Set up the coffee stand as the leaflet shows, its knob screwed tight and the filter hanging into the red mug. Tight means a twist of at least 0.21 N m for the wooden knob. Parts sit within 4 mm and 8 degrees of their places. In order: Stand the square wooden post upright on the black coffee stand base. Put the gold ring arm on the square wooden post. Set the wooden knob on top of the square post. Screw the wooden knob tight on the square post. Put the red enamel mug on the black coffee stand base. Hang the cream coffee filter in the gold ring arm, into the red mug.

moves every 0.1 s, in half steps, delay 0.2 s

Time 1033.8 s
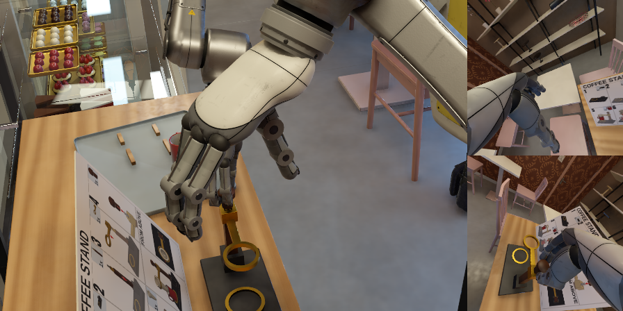C536 R483680471500600500473500404027t515529634i525570635m507573635r489544571e485583568 L491603375500600500583500556104t509510633i525388635m507387635r489387631e575600347

Rt501511497i499495498m500497498r500500497
Rt501516495i499492497m500494497
Rt501515496r500500497
Rt501515496i499491498m500493498r500500497
Rt501515496r500500497
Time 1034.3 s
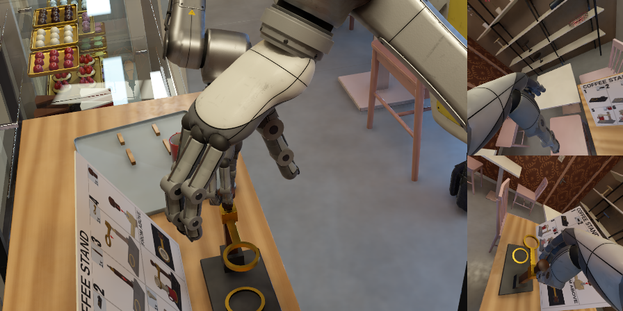C536 R483680471500600500473500404023t515531634i525569635m507570634r489544568e485583568 L491603375500600500583500556104t509510633i525388635m507387635r489387631e575600347

Rt501516495r500500497
Rt501517495r500501497
Rt500508498i499496499m500497499r500500499
Rt500499500i500500499m500500499r500500502
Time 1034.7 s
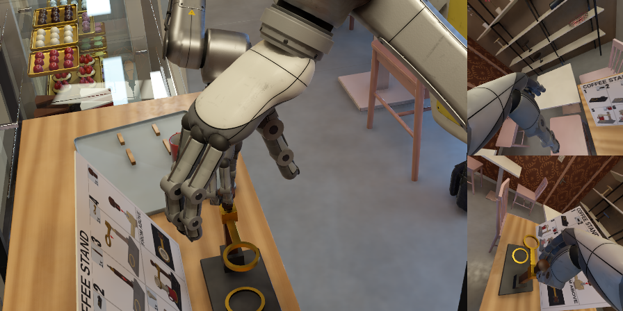C536 R483680471500600500473500404022t515531634i526569635m507570634r489544565e485583568 L491603374500600500583500556104t509510633i525388635m507387635r489387631e575600347

Ri500501500m500501500
hold
Rt500500499i500501500m500501500
Rt500499500i500501500m500502500
Rt499496500i500504500m500505500
